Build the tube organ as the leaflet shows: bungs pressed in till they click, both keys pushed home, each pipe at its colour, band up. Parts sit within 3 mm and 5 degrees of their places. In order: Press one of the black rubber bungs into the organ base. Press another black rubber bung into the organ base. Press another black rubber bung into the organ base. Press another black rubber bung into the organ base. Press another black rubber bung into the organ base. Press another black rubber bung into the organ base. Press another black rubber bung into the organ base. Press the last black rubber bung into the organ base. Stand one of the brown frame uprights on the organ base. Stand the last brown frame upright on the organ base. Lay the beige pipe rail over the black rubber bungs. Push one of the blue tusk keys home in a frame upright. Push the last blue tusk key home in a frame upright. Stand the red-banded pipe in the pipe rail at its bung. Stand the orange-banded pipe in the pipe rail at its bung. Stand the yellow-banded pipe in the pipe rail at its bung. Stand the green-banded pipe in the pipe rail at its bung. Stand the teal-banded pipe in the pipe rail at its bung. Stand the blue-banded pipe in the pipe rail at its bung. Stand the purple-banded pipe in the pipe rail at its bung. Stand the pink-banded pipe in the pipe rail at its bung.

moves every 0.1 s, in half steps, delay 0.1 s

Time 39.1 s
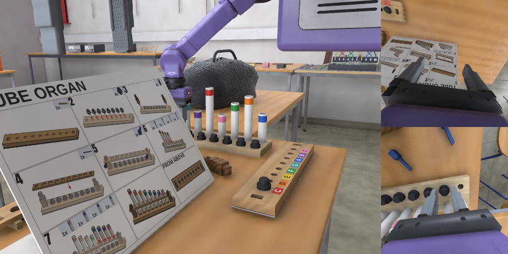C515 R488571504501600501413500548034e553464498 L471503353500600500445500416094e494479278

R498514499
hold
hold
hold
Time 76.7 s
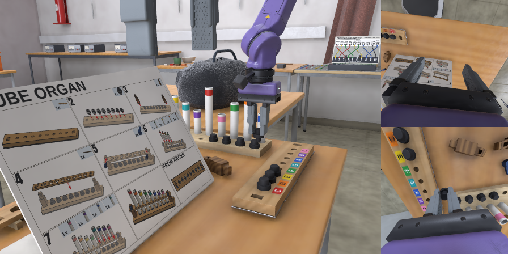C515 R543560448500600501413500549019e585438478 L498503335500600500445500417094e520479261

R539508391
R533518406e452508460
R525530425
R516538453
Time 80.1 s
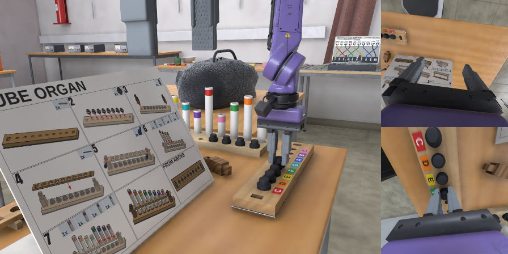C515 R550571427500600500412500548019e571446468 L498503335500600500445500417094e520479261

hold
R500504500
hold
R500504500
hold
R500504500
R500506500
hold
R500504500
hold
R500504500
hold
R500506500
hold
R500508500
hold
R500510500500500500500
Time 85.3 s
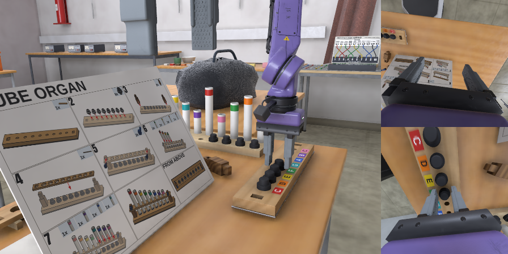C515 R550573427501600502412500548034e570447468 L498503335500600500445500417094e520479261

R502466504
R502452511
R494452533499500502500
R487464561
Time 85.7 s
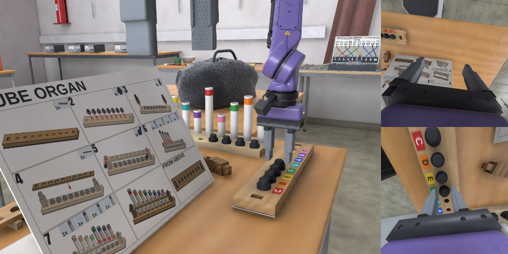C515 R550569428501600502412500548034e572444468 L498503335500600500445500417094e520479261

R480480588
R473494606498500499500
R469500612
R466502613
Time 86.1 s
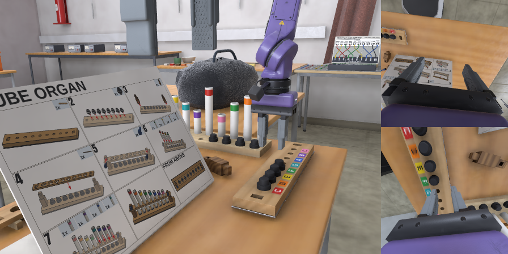C515 R548565438500600501412499548034e579440474 L498503335500600500445500417094e520479261

R459500608
R453498604
R442496601
R435494598
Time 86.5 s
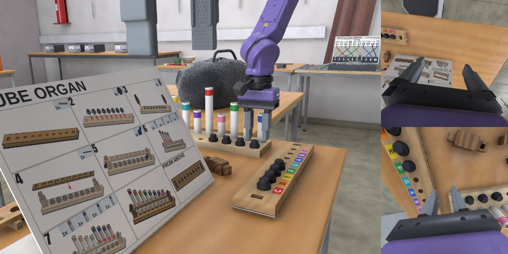C515 R542565455501600500412500548034e585442480 L498503335500600500445500417094e520479261

R427494595
R422494592
R421496586
R418496584
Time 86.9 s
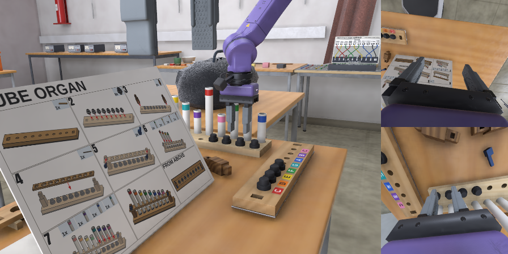C515 R531564470501600500412501548034e587447482 L498503335500600500445500417094e520479261

R425502577
R435510569
R453520555
R473528535
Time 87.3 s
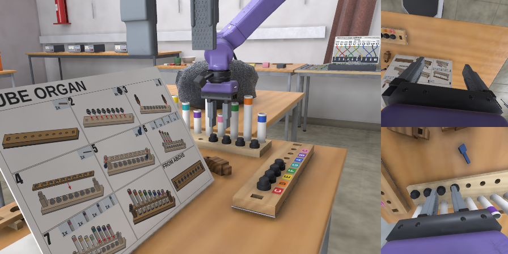C515 R518564483501600500412501548034e582456481 L498503335500600500445500417094e520479261

R487528518
hold
R501510503
hold
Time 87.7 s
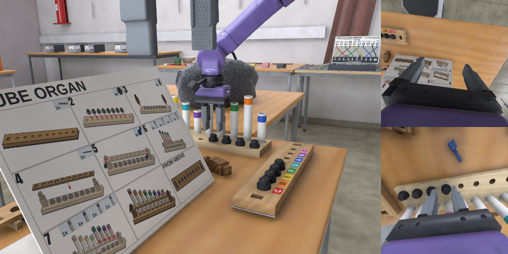C515 R516568486501600500412501548034e581460481 L498503335500600500445500417094e520479261

hold
hold
R501506503
R501514503
R499524504
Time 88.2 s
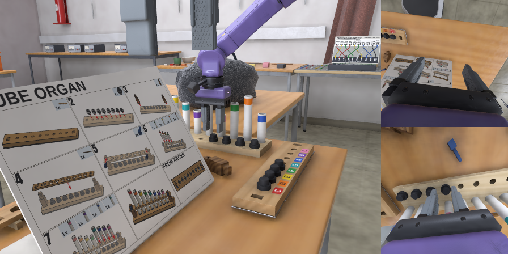C515 R516569487501600501412500548034e581461481 L498503335500600500445500417094e520479261

R498530503e488520492
R497530505
R497524505
hold
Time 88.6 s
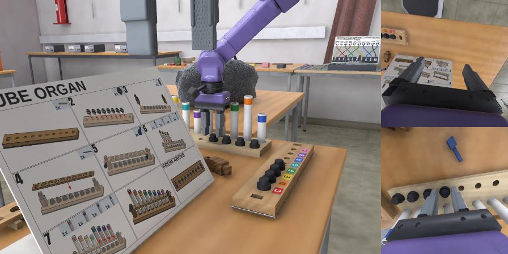C515 R516573487501600500412500548034e580463480 L498503335500600500445500417094e520479261

R501508503
hold
hold
R500500500
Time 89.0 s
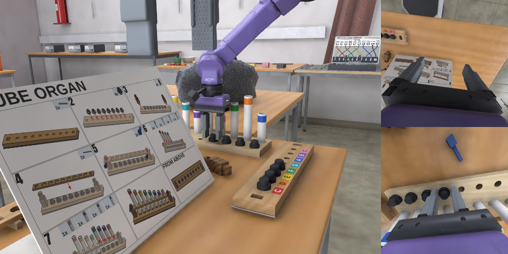C515 R516574488501600501412500548034e579465479 L498503335500600500445500417094e520479261

R500500500502500501466
hold
hold
hold
hold
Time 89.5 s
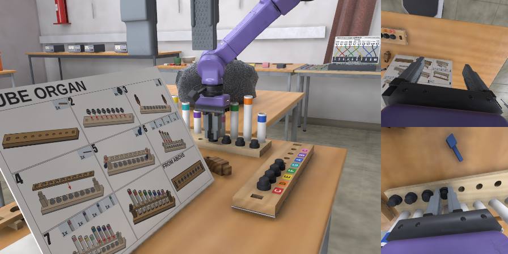C515 R516574487500600501412500548019e579465479 L498503335500600500445500417094e520479261

hold
hold
R500500500
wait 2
R500490500
R498476499
R501454498498500499500
R505436493
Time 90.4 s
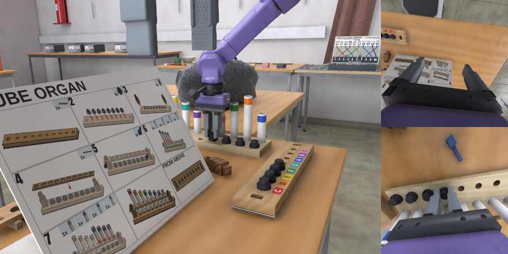C515 R516573487500600501412499548019e579464480 L498503335500600500445500417094e520479261

R519430476
R536436455
R554456435
R569474424e530436506
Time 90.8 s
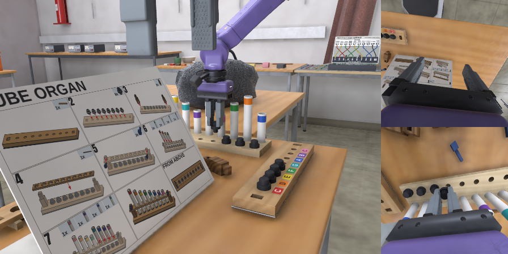C515 R519563484500600501412500548019e583455482 L498503335500600500445500417094e520479261

R575490416
R577500413
R580502409
R580504409
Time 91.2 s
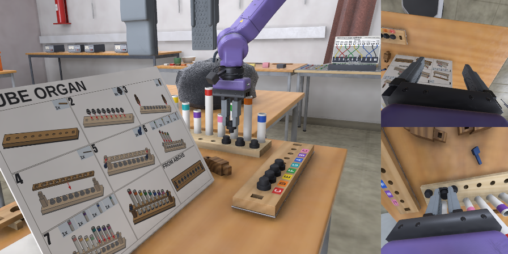C515 R530561471500600501412500548019e587446482 L498503335500600500445500417094e520479261

R576502407
R575502406e492464480
R573502405
R573502405
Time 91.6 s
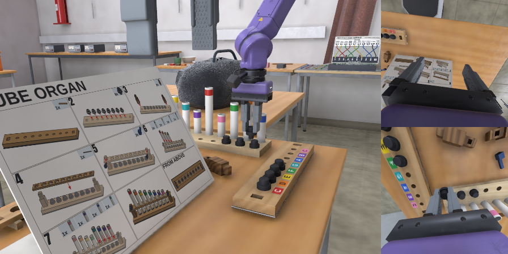C515 R541561457500600501412500548019e588440481 L498503335500600500445500417094e520479261

R569502400
R565504399
R554514411
R543524430
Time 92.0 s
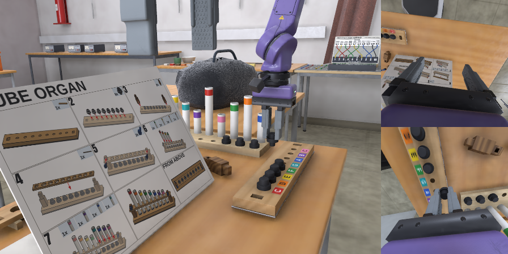C515 R552562443500600501412500548019e584436476 L498503335500600500445500417094e520479261

R528534456
R513536477
R506528492
R501516498
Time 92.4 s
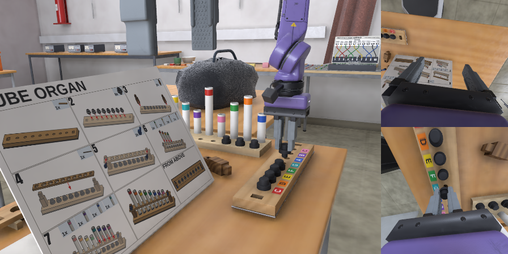C515 R556567435501600501412500548019e578440473 L498503335500600500445500417094e520479261

hold
hold
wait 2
R499502502
R497504501
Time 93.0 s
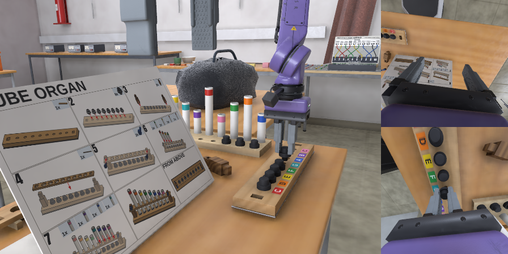C515 R556568435501600501412500548019e578441473 L498503335500600500445500417094e520479261

R496506502
R494508501
R494510501
R496510502500498500500
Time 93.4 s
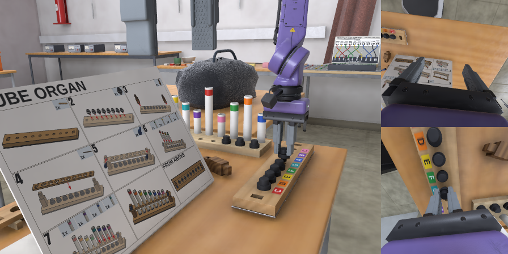C515 R555569436501600501412500548019e578442473 L498503335500600500445500417094e520479261

R499510502
R499510502
hold
hold
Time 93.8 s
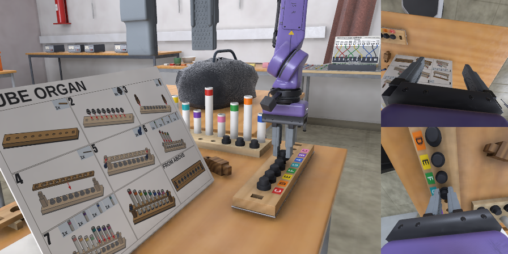C515 R555570436501600501412501548019e577443473 L498503335500600500445500417094e520479261

hold
hold
hold
R500504500
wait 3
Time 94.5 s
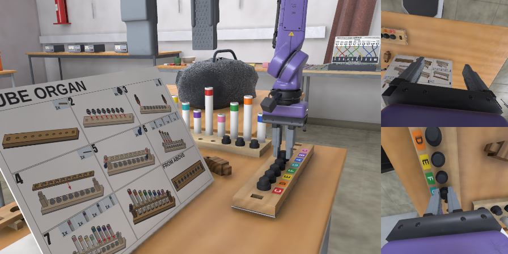C515 R555571436501600501412500548019e577443473 L498503335500600500445500417094e520479261

R499504502
hold
R499506502
hold
hold
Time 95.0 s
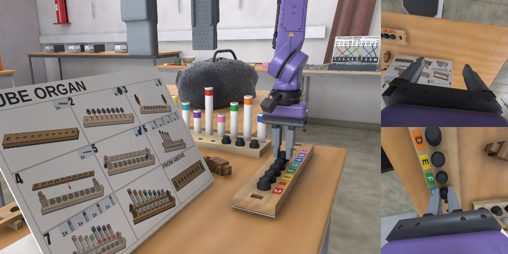C515 R555571436501600501412500547019e577444473 L498503335500600500445500417094e520479261

hold
hold
R500504500
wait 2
R499506502
hold
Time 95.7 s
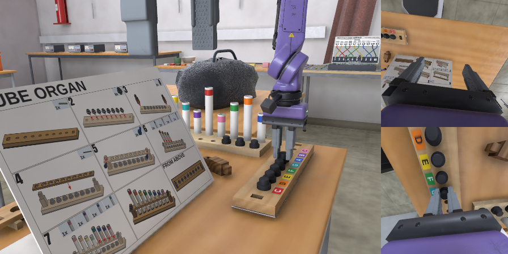C515 R555572436501600501412500547019e576444473 L498503335500600500445500417094e520479261

R500504500
hold
R498504499
R497506501
R499506502
R499508502
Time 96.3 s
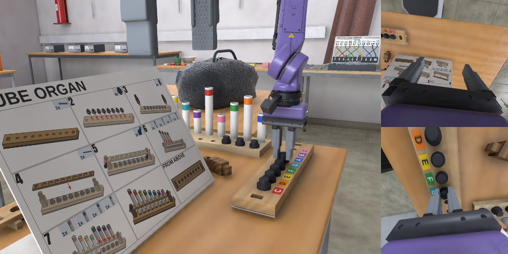C515 R555572436501600501412500547019e576444473 L498503335500600500445500417094e520479261

hold
R499506502
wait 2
R499506502
R502508501
R502510501
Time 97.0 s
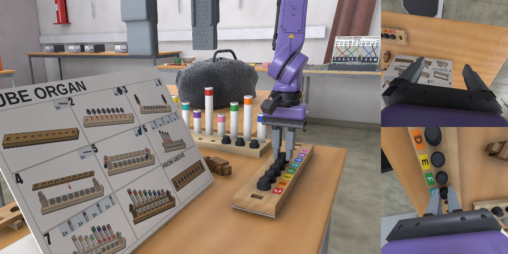C515 R555572436501600501412500547019e576444473 L498503335500600500445500417094e520479261

hold
R499512502
R499512502
R499512502
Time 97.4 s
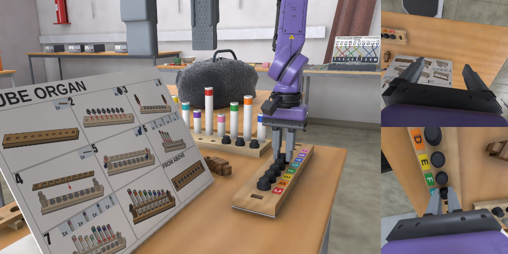C515 R555573436501600501412500547019e576445473 L498503335500600500445500417094e520479261

hold
R501512503
hold
R501514503502500501500
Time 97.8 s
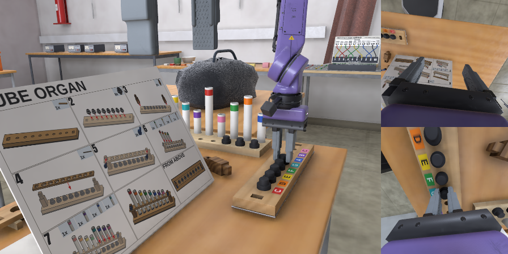C515 R555573436500600501412500547019e576445473 L498503335500600500445500417094e520479261

hold
R501516503
hold
hold
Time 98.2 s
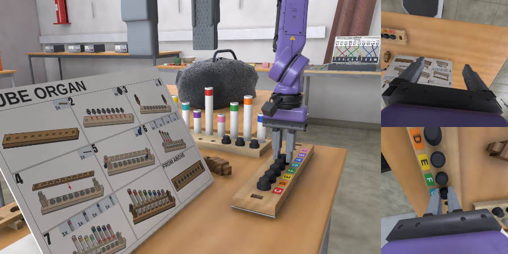C515 R555573436500600502412499547019e576445473 L498503335500600500445500417094e520479261

R499502502
hold
hold
hold
hold
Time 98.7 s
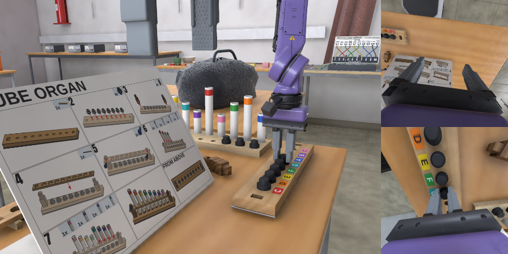C515 R555573436500600501412500547019e576445473 L498503335500600500445500417094e520479261

hold
R499500502
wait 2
R501498503
hold
R500500500
hold
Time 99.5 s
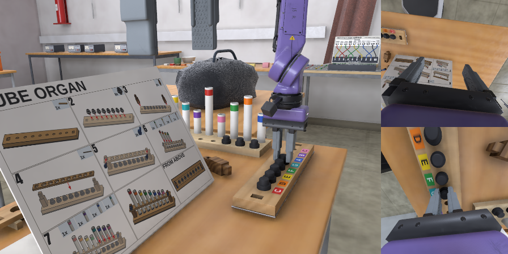C515 R555573436500600501412500547019e576445473 L498503335500600500445500417094e520479261

hold
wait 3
R500500500500500500515
hold
R502500501
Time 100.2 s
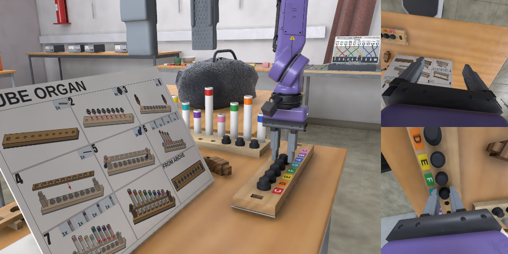C515 R555573436500600501412499547034e576445473 L498503335500600500445500417094e520479261

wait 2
R500492500
R500478500
R495460507
R491446516498502499500
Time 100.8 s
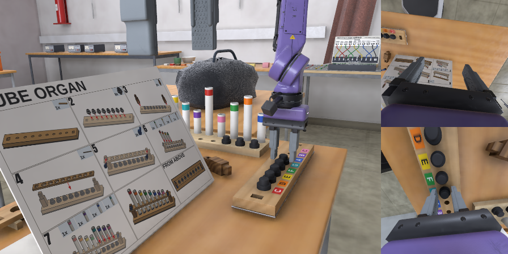C515 R555572436500600501412499547034e576445473 L498503335500600500445500417094e520479261

R478450538
R463464564
R449480588
R440490602
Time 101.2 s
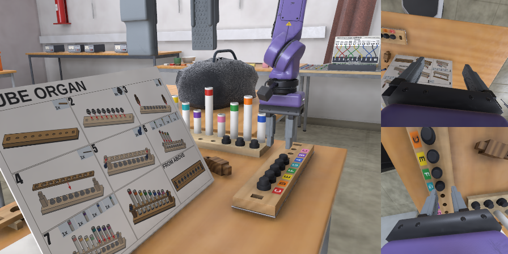C515 R553565440500600501412500548034e581438475 L498503335500600500445500417094e520479261

R436496604
R433500600
R433502597
R435500598
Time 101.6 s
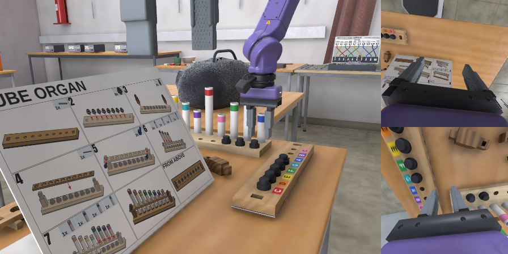C515 R543564455501600500412500548034e586440479 L498503335500600500445500417094e520479261

R433500597
R426500597
R429504589
R437512578
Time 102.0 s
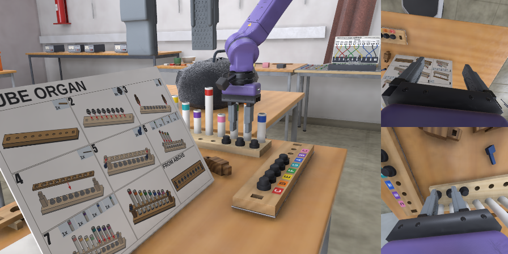C515 R533564470501600500412501548034e587446483 L498503335500600500445500417094e520479261

R457522555
R476532535
R490528515
R498520506
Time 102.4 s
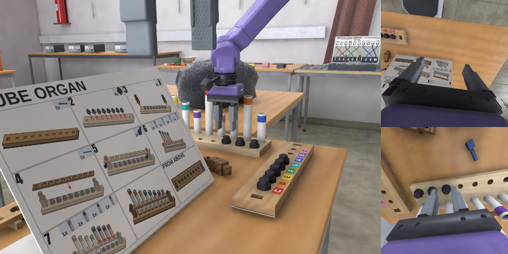C515 R524566480501600500412501548034e585453483 L498503335500600500445500417094e520479261

hold
hold
hold
R503506499
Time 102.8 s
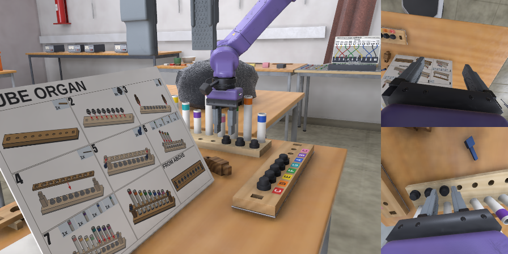C515 R524569481501600501412500548034e584455483 L498503335500600500445500417094e520479261

R503512499
R506520502
R506526502e492514497
R508528503
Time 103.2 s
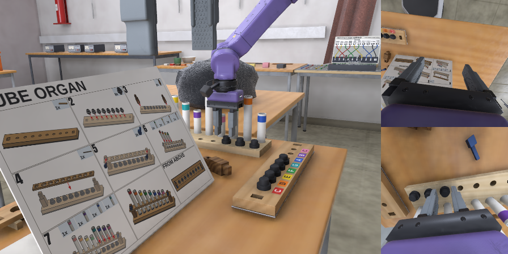C515 R525571481501600501412500548034e584456483 L498503335500600500445500417094e520479261

R505524503
R503518502
hold
hold
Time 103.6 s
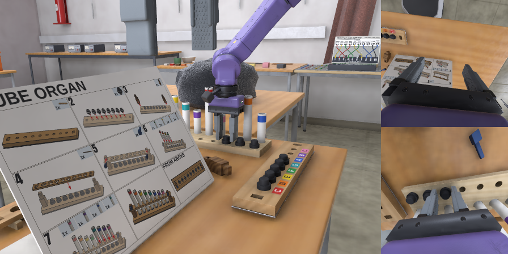C515 R525574481501600501412500548034e583458482 L498503335500600500445500417094e520479261

hold
R500500500500500500466
hold
hold
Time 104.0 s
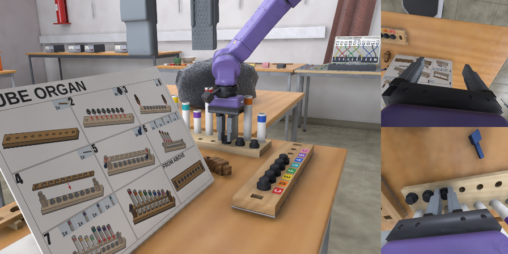C515 R525574481500600501412500548019e583458482 L498503335500600500445500417094e520479261

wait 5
R500488500
R498474499
R498450499
R505434493
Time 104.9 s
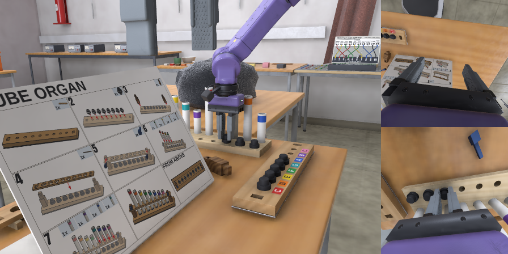C515 R525572481501600501412500548019e584456483 L498503335500600500445500417094e520479261

R523432474
R543444452500500500500
R564464432e526434498
R576482421
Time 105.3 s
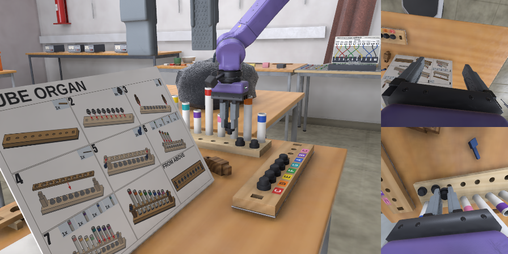C515 R529563477500600501412500548019e587449483 L498503335500600500445500417094e520479261

R584494414
R586500414
R586500411
R585498408
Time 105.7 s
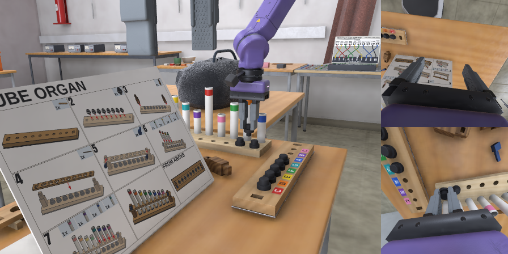C515 R541562465500600501412499548019e590441482 L498503335500600500445500417094e520479261

R585498405
R584504407
R574516417e473490476
R558526433
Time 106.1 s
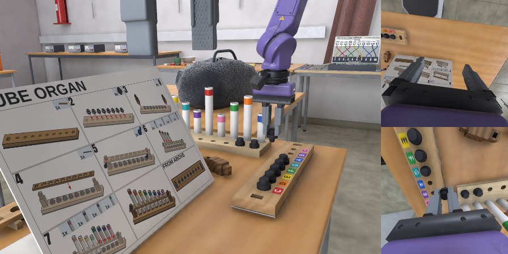C515 R554562451500600501412500548019e589436480 L498503335500600500445500417094e520479261

R538536458
R520538478
R508530491
hold
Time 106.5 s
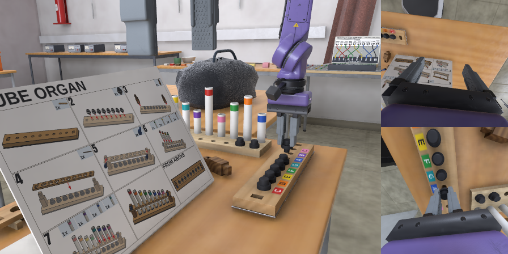C515 R560567444501600501412500548019e585438477 L498503335500600500445500417094e520479261

hold
hold
hold
hold
R501502498
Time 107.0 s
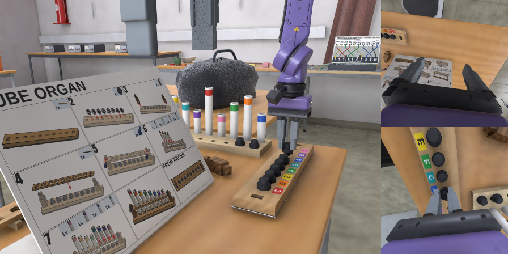C515 R560568444500600501412500548019e584440478 L498503335500600500445500417094e520479261

R501504498
R502508497
R502510497
R502510497
R501510496
